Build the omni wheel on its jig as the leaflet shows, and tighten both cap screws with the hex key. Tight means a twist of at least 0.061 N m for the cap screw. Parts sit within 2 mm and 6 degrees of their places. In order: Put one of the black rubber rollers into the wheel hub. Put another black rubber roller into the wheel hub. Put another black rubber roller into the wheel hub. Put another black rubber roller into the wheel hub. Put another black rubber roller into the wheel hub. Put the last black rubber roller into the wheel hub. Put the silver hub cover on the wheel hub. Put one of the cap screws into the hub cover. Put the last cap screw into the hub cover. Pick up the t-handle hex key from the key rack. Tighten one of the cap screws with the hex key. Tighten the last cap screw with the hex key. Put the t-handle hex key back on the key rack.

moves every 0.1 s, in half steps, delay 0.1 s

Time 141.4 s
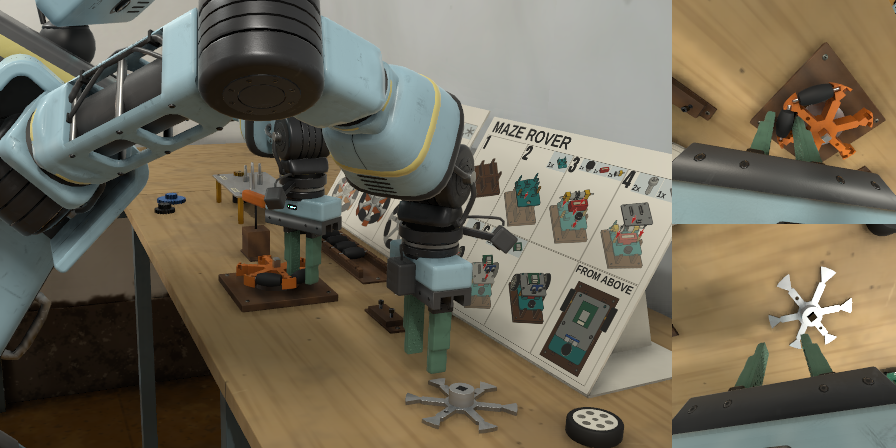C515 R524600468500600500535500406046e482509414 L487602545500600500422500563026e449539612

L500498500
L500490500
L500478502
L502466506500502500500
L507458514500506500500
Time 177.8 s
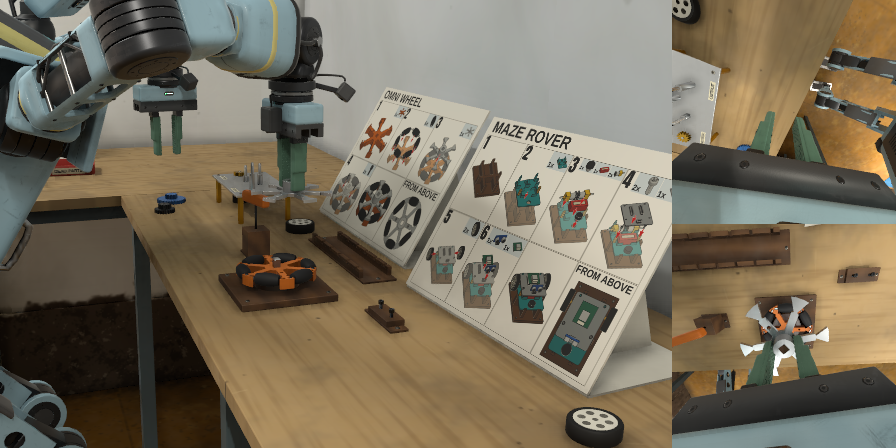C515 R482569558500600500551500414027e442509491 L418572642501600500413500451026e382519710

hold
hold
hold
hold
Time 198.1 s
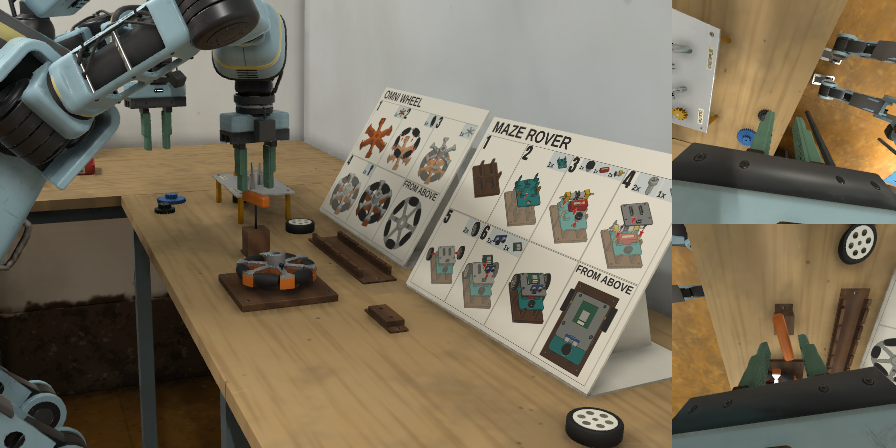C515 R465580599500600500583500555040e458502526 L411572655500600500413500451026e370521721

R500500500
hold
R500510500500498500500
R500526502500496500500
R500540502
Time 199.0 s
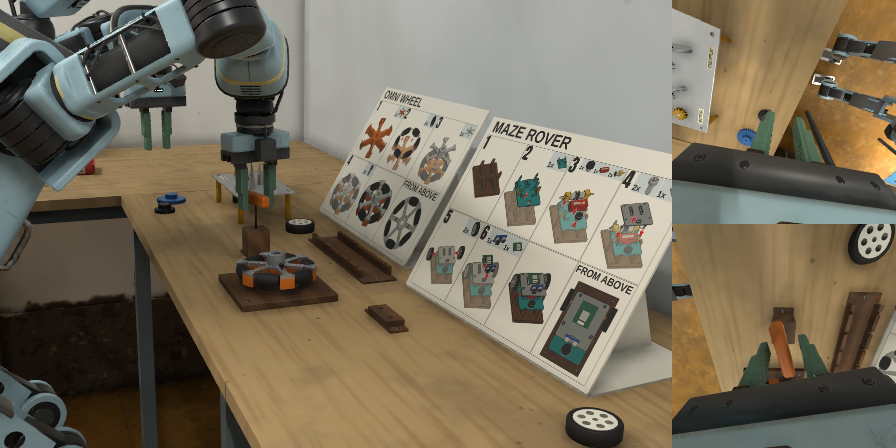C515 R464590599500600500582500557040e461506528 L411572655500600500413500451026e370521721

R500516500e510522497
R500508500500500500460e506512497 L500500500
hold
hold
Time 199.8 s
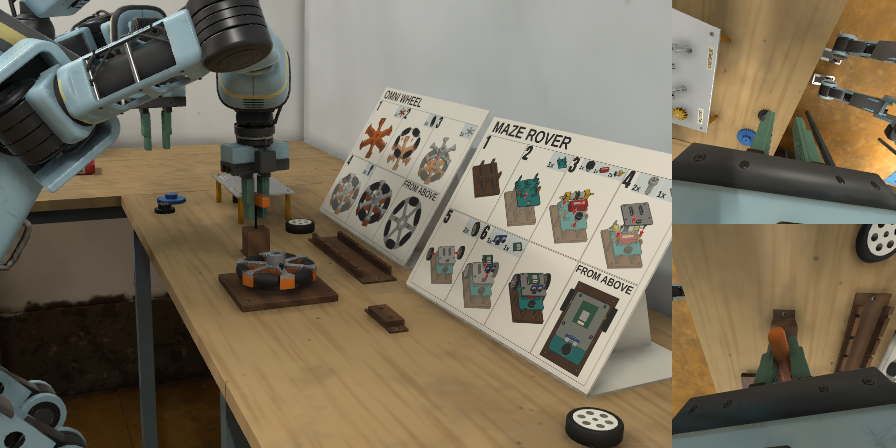C515 R464593599500600500582500558015e463509528 L411572655500600500413500451026e370521721

R500484500500476500500
R500466500500458500500
R500446500500440500500
R503436494500428500500
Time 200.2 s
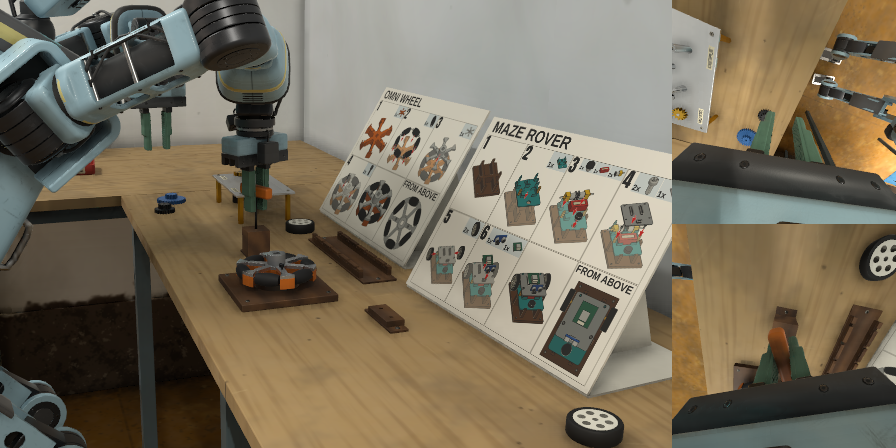C515 R465584599500600500556500583015e462508526 L411572655500600500413500451026e370521721

R507440479500424500500
R512456453498424500500
R516476425498424500500e484532425
R520490410500424500500e480548409
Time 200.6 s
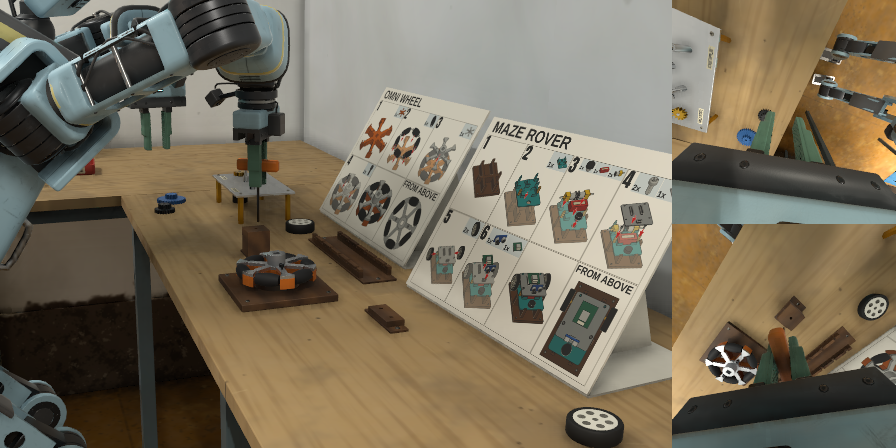C515 R467576590500600500510500600015e459510514 L411572655500600500413500451026e370521721

R524498400500424500500e472556405
R524500400498424500500e465556413
R521502406498424500500
R519500420498432500500
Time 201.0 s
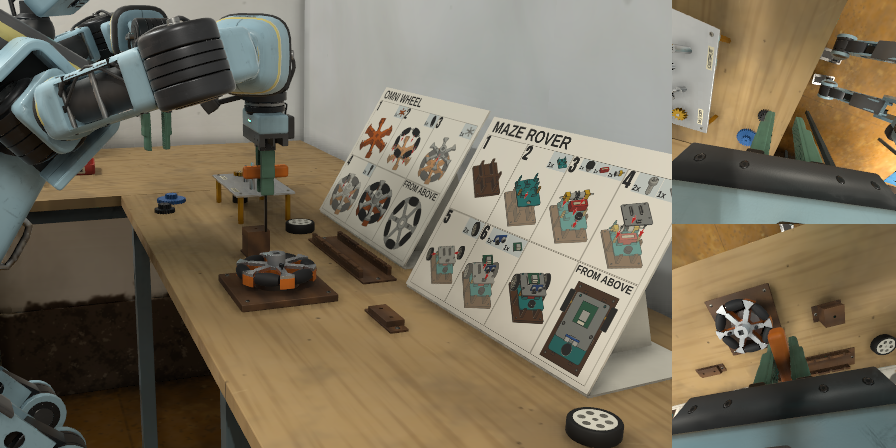C515 R472576569500600501455500589015e451523495 L411572655500600500413500451026e370521721

R514504439498448500500
R509510463498466500500
R504514484
R501510496
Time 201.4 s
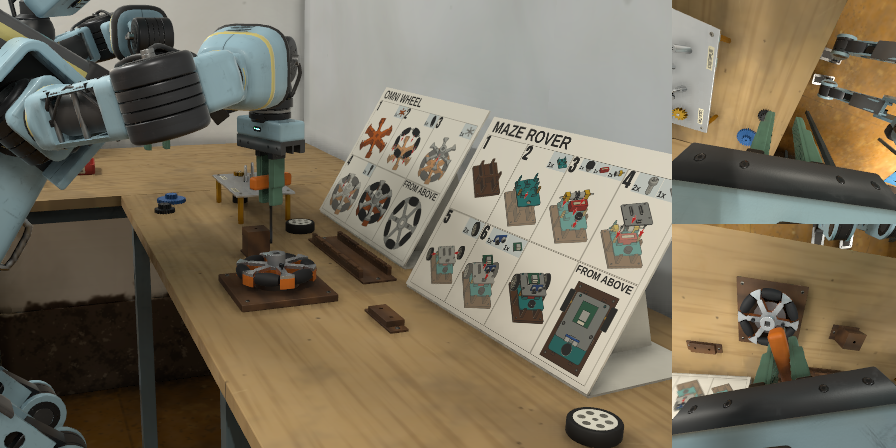C515 R474577560500600500433500574015e447529488 L411572655500600500413500451026e370521721

R500504500
hold
hold
R500506500500502500500
R500510500500504500500
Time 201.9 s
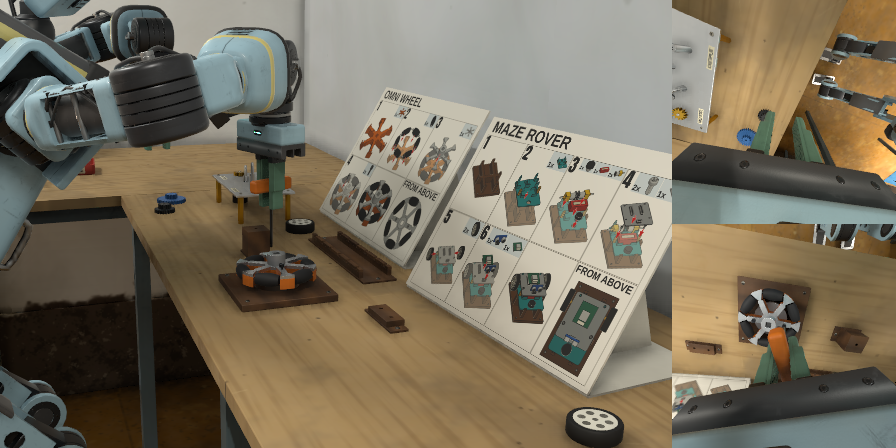C515 R474578560500600500433500574015e447529488 L411572655500600500413500451026e370521721

R498514500500506500500
R498514500500516500500
R500510502500554500500
R500504502500594500500
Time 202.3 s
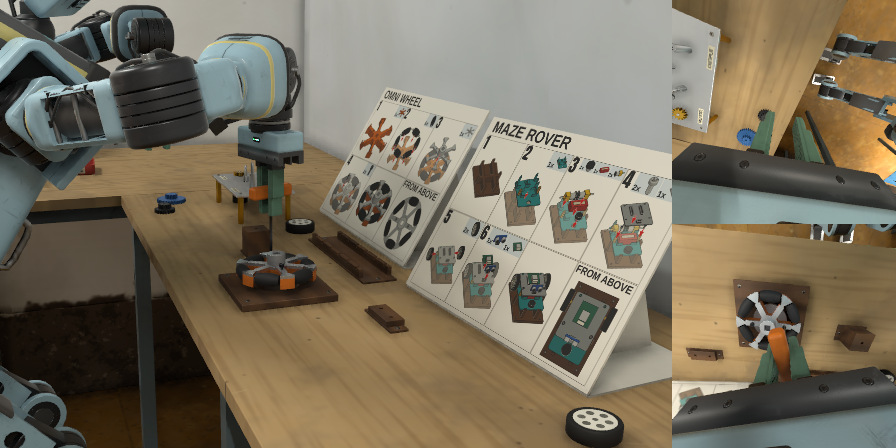C515 R474581560500600500449501586015e447529488 L411572655500600500413500451026e370521721

R498500502502612500500
R498502500502616500500e498504498
R500502500502618500500e500504500
R500502500500618502500e502502500
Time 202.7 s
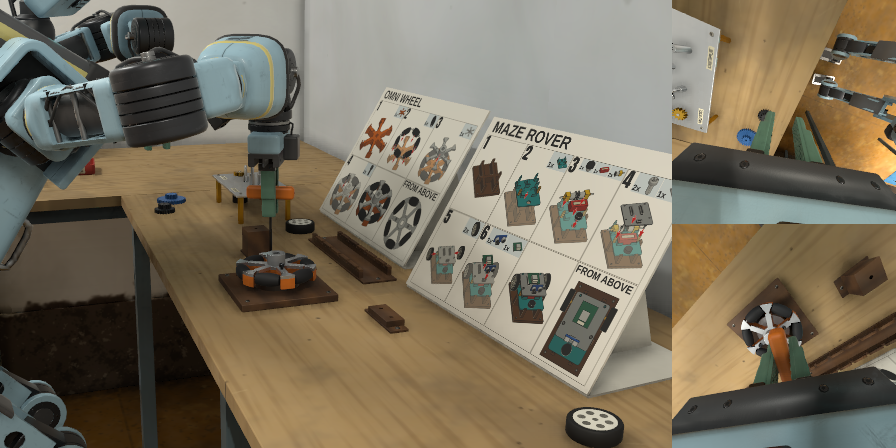C515 R474581560501600500531500595015e447529488 L411572655500600500413500451026e370521721

R500500500500618502500
R502502500500618500500
R502502500500616500500
R502502500500618500500
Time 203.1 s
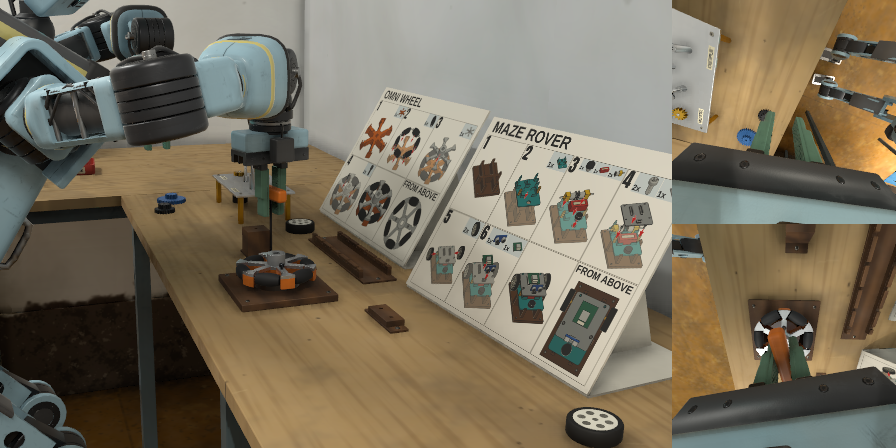C515 R474581560500600500592500538015e447528488 L411572655501600500413500451026e370521721

R502502502500618500500
R502502502500618500500e500502500
R502502502500618498500 Le498496500
R502502502502618498500
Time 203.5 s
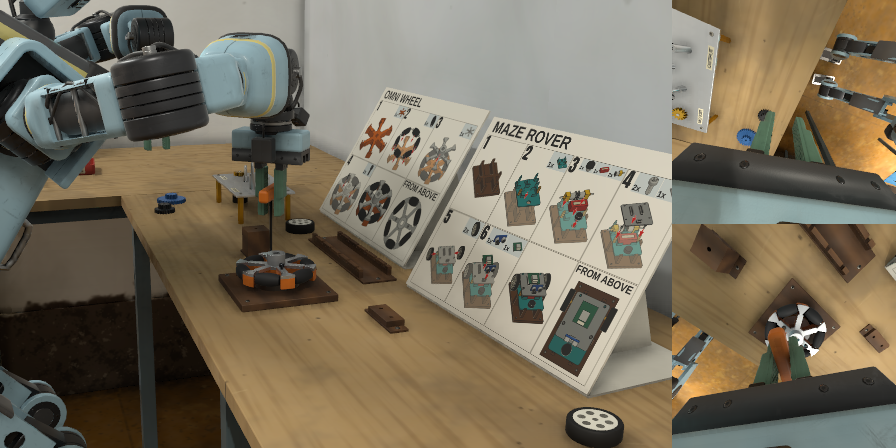C515 R474581560500600499583499444015e447528489 L411572655500600500413500451026e370521721

R502502500502616498500
R500502500502616500500e498504498
R500502500502618500500e498506498
R500502500502618500500e498504498
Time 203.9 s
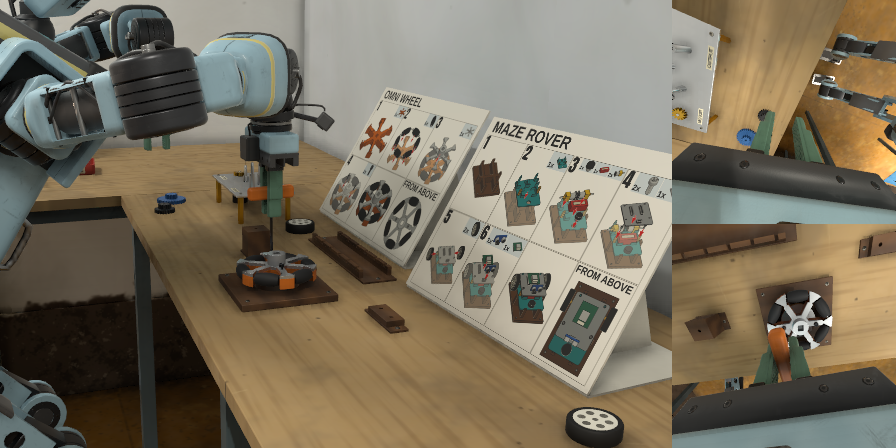C515 R474581560500600500521499402015e447527488 L411572655500600500413500451026e370520721

R500502498500618500500
R500502498500618500500
R500502498500616500500
R500502498500618500500
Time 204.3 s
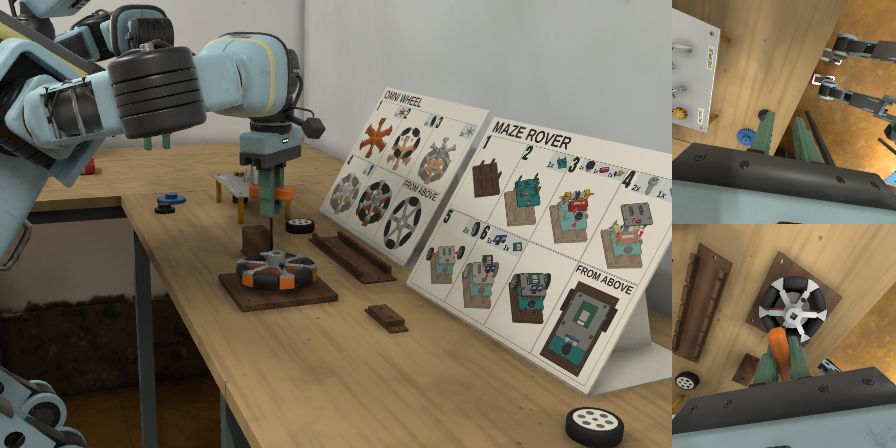C515 R474581560500600500439500421015e447527488 L411572655500600500413500451026e370520721

R500502500500618500500e500502500
R500502500498610500500
R500502500498568500500
R500502498500524500500
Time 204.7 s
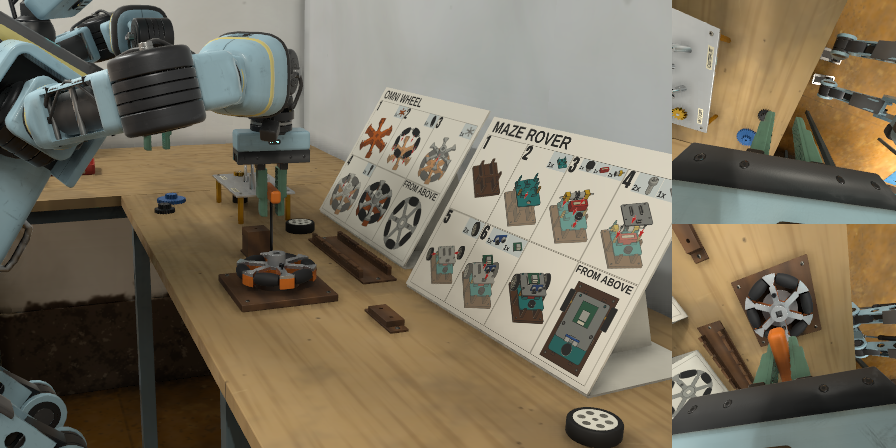C515 R474581560500600500402500482015e447526488 L411572655500600500413500451026e370521721

R500502498500504500500
hold
hold
R500492500498478500500
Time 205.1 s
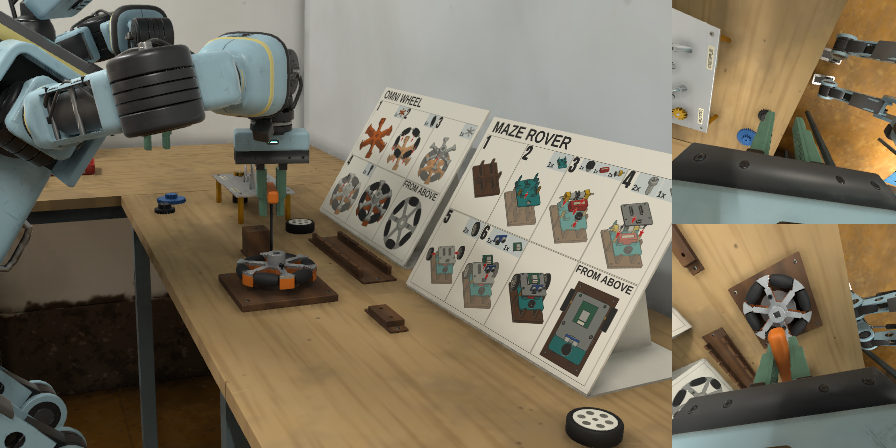C515 R474581560500600500402500482015e446527488 L411572655500600500413500451026e370521721

R500482500500452500500
R500482500500420500500
R500494500500394500500
R500500500500384500500
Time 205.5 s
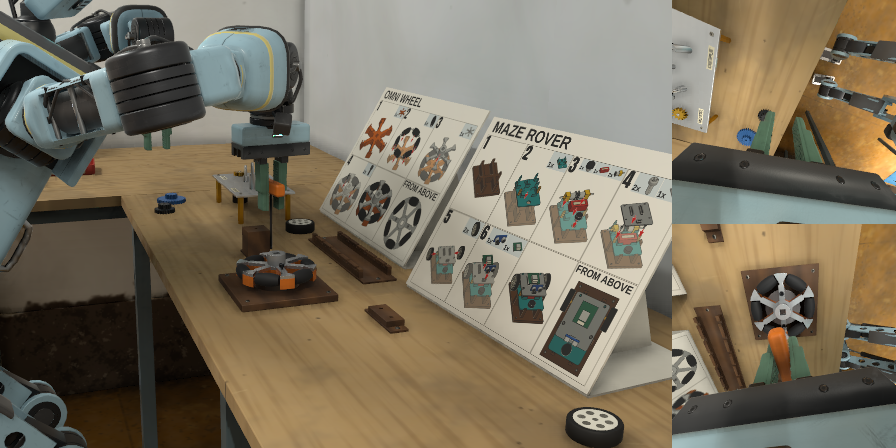C515 R474579560500600500432500427015e446526488 L411572655500600500413500451026e370521721

R500500500500382500500e502508498
R500500500500380500500e504510499
R500500500500380500500e502506500
R500500500500380500500e500504500
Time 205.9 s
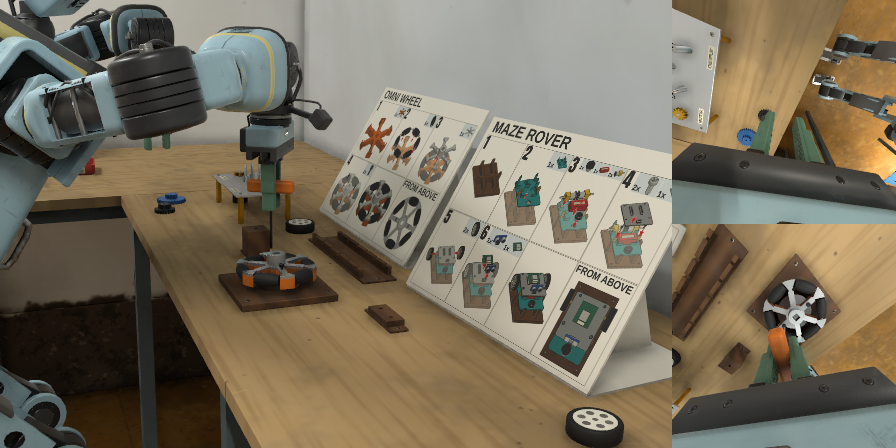C515 R474579560500600500503500400015e447527488 L411572655501600500413500451026e370520721

R500500500500382500500
R500500500500382500500
R500500500498380500500
R500500500498380500500
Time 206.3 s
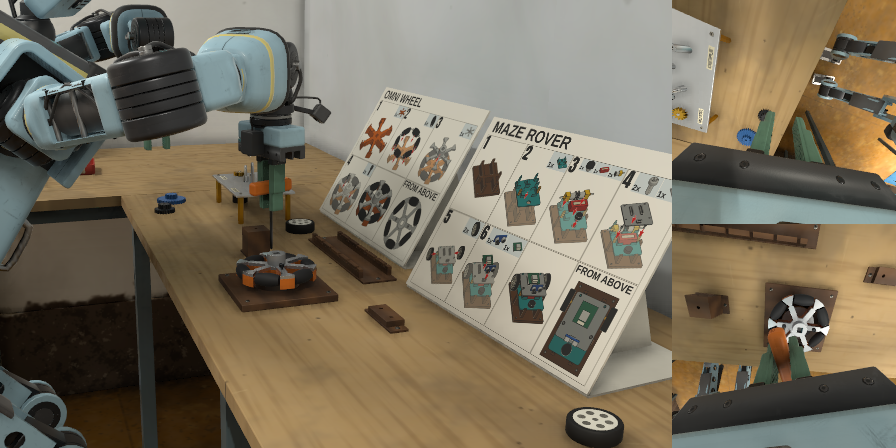C515 R474579560500600500579500439015e447527488 L411572655500600500413500451026e370520721

R500500500500380500500
R500500500500380500500e502510498
R500500500500380500500
R502500500500380500500
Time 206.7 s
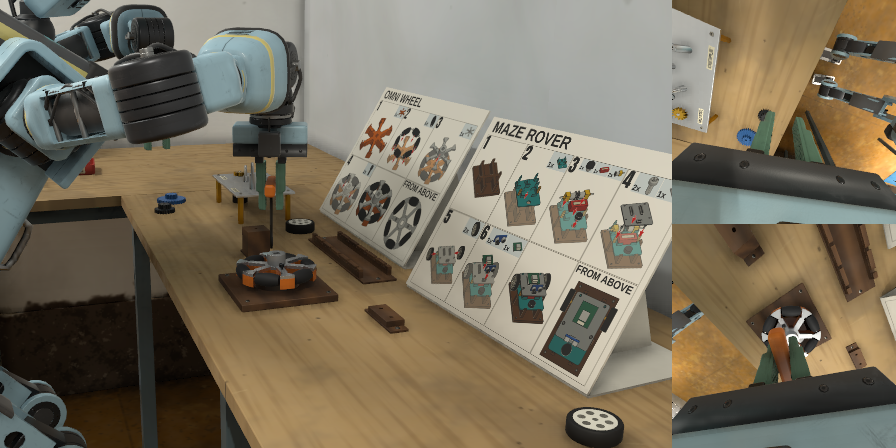C515 R474579560500600500594500534015e447528488 L411572655500600500413500451026e370520721

R502500500500382500500
R500500500500380500500
R498500500500380500500
R500500500500380500500
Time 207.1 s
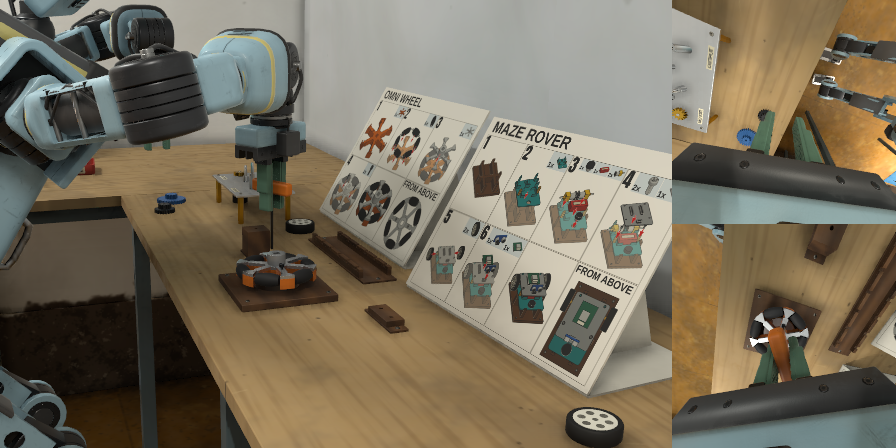C515 R474579560500600500533500594015e447528488 L411572655500600500413500451026e370520721

R500500500500380500500e502508500
R500500500500380500500e502510500
R500500500500380500500
R500498500500380500500
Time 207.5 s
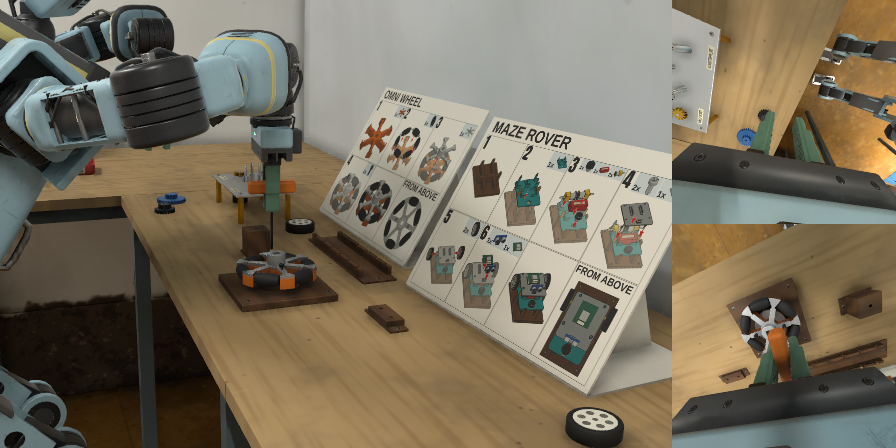C515 R474579560500600500457500590015e447530488 L411572655500600500413500451026e370520721

R500502500500392500500
R500512500500448500500
R500518500500512500500
R500514500500566500500
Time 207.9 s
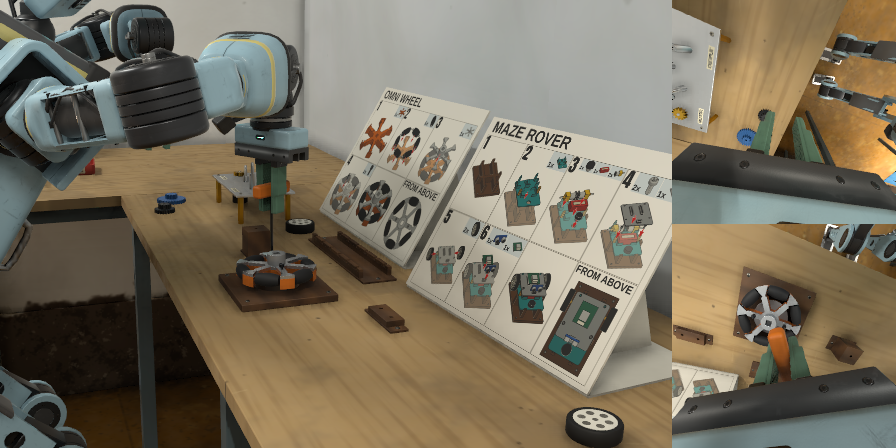C515 R474581560500600500425500567015e447530488 L411572655500600500413500451026e370520721

R500504500500598500500
R500502502500612500500e502504500
R500502502500614500500
R500502500500616500500
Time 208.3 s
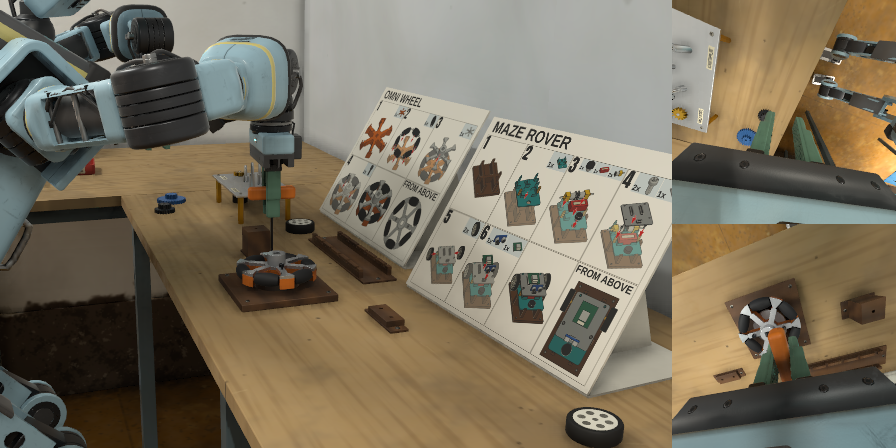C515 R474581560500600500494500600015e448530488 L411572655501600500413500451026e370520721

R500502500500614500500
R500502500500614500500
R498502500500614500500
R498502500500616500500
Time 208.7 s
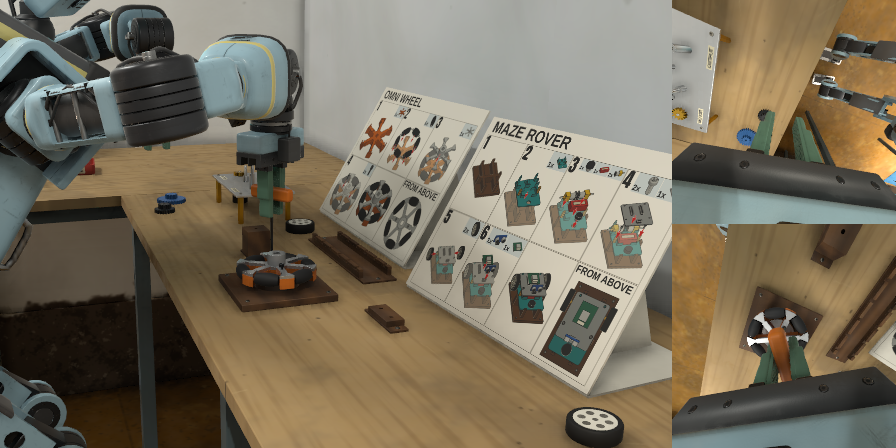C515 R474581560500600500571500570015e447529488 L411572655500600500413500451026e370520721

R500502498500618500500e500504498
R500502498500620500500e500506498
R500502498500620500500
R500502500500620500500
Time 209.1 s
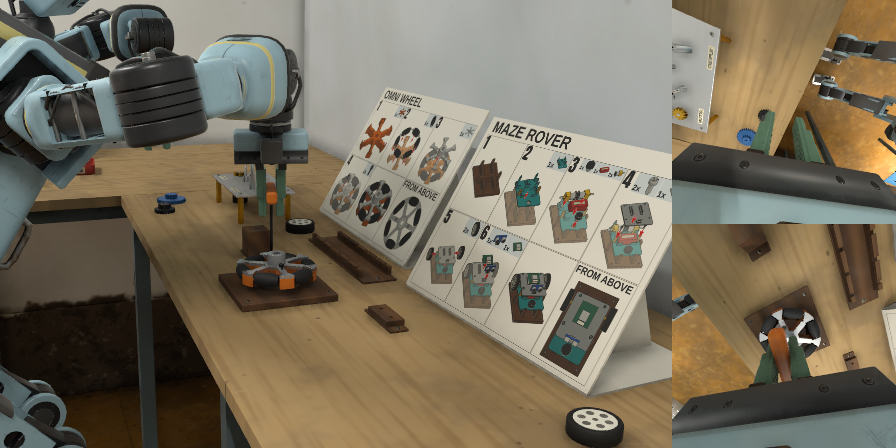C515 R474581560501600500599499489015e447529488 L411572655500600500413500451026e370520721

R502502500500618500500
R502504500500616502500
R500504500500614500500
R500504500500614500500e500504500
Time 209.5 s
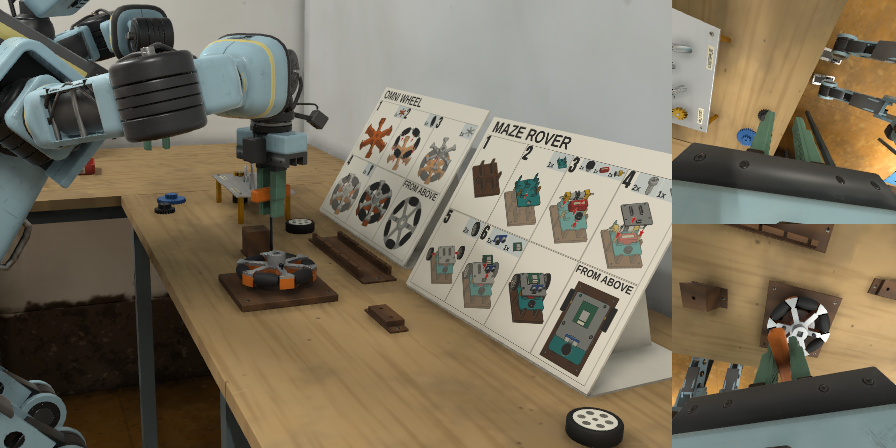C515 R474581560501600500548499412015e447528488 L411572655500600500413500451026e370520721

R500504500500614500500e502506500
R500502500502616500500
R500502500502616500500
R500502500500614500500
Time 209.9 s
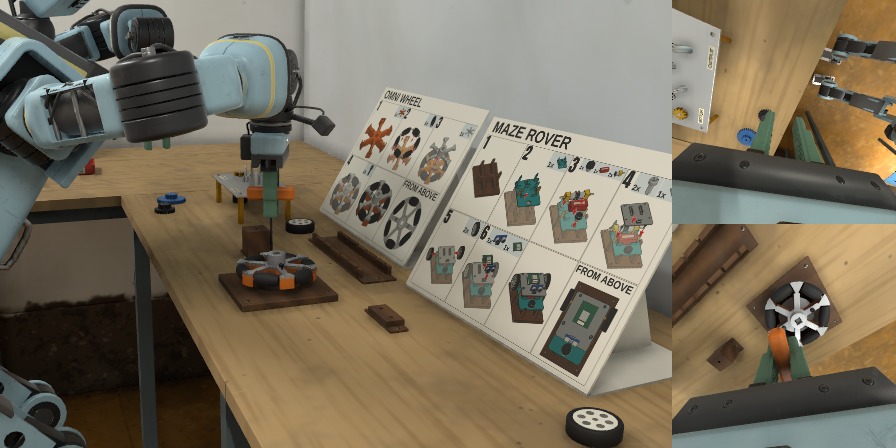C515 R474581560500600500475500403015e447528488 L411572655500600500413500451026e370520721

R500502500500616500500
R500502500500614500500
R500502500500614500500e500502500
R500502500500608500500
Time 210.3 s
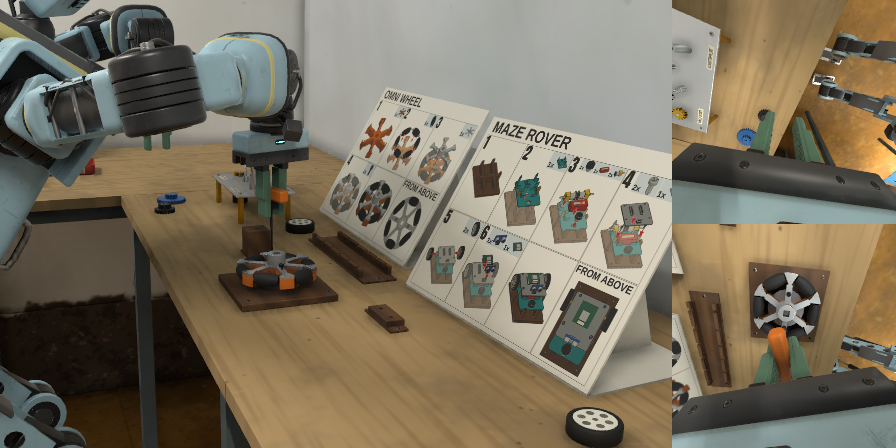C515 R474581560500600499411500455015e447527488 L411572655500600500413500451026e370520721

R500502500500568500500
R500502500500524500500
hold
hold
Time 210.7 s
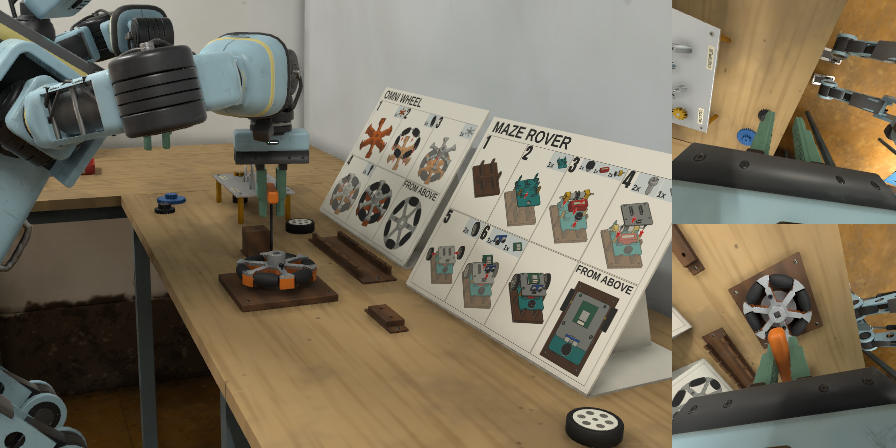C515 R474581560500600499401500484015e447527488 L411572655501600500413500451026e370521721

R500492500500478500500
R500482500500452500500
R500484500500420500500
R500494500500394500500
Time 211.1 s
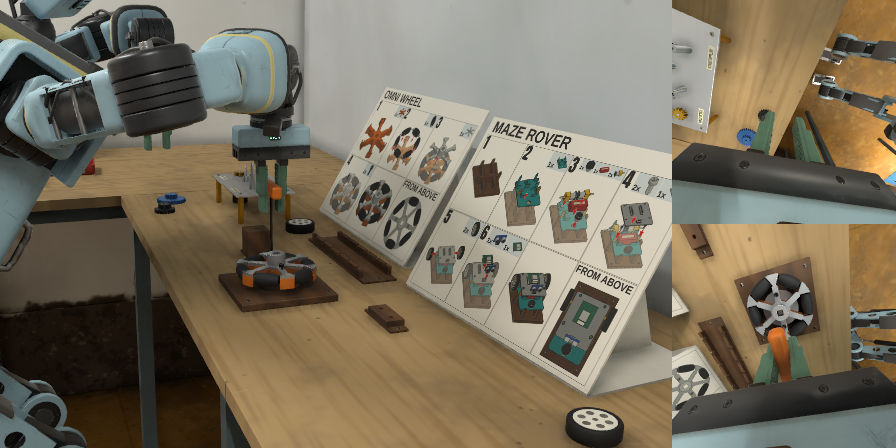C515 R474579560500600499412500452015e447526488 L411572655500600500413500451026e370521721

R500498500500384500500
R500500500500382500500e502510498
R500500500500380502500
R500502500500380502500
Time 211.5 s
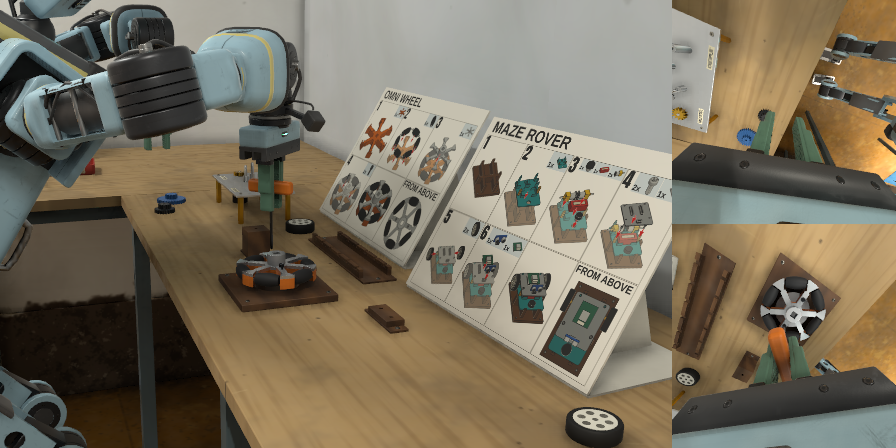C515 R474579560500600500481500402015e447527488 L411572655501600500413500451026e370520721

R500500500500380500500
R500500500500380500500
R500500498500382500500
R500500500500380500500e502508500
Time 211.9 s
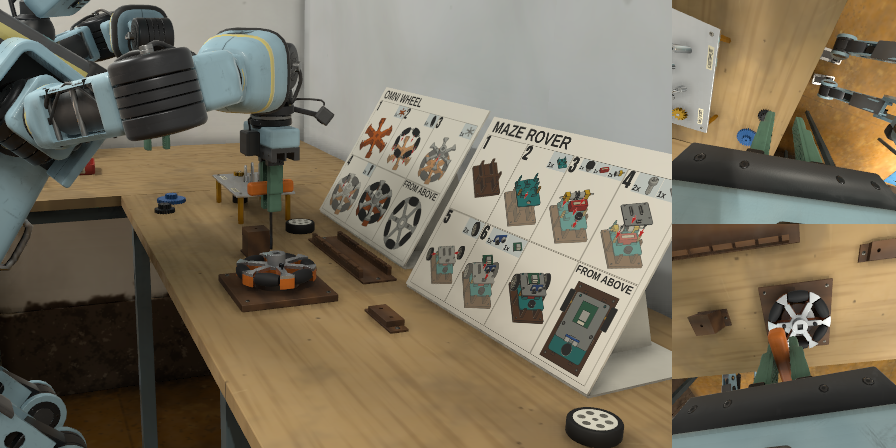C515 R474579560500600500564500423015e447527488 L411572655500600500413500451026e370520721

R500500500500380500500e502508500
R500500500500380500500e502504500
R502498500500380500500e502502500
R502500500500380500500e502502500
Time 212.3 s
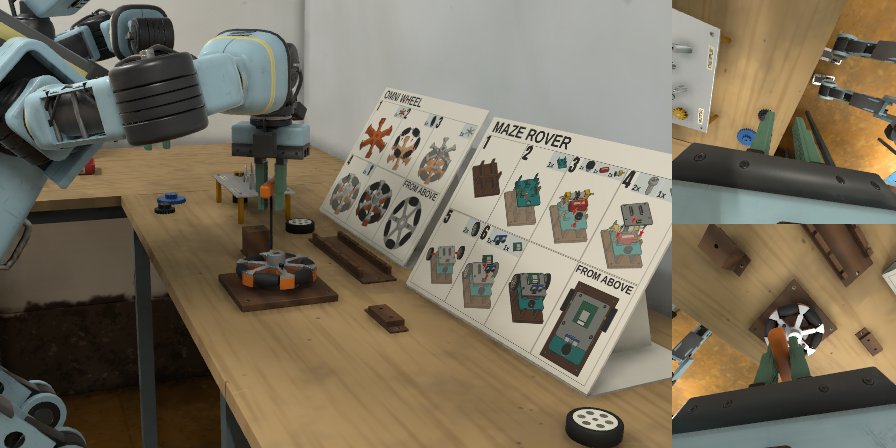C515 R474579560500600500600500501015e447529488 L411572655501600500413501451026e370520721

R500500500500380500500e500504500
R500500500500382498500
R500500502500380498500
R500498502500380500500
